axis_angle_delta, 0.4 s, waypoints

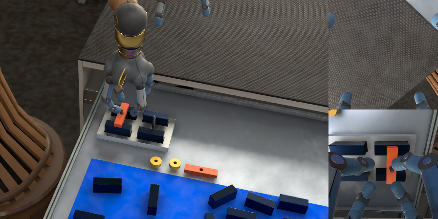R 659 -204 108, 1 1 -100, -80 60 -1, 47, tips 0 -33 178, 33 0 178, 0 34 179, -34 1 179. L 670 94 277, 0 0 -100, 0 -100 0, 195, tips 0 110 179, 110 0 179, 0 -110 179, -110 0 179. Camera 1051 -1281 1147, -19 71 -68, 94 33 8

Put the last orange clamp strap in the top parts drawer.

right position: -2.3 0.5 -2.3; rotation: -0.06 1.00 0.05 0.6; gripper: 4.8; thumb: 0.0 0.0 0.0; index: 0.0 0.0 -0.1; middle: 0.0 0.0 0.0; ring: 0.0 0.0 0.0
left position: 0.0 0.0 0.0; rotation: 0.75 -0.62 0.22 0.1
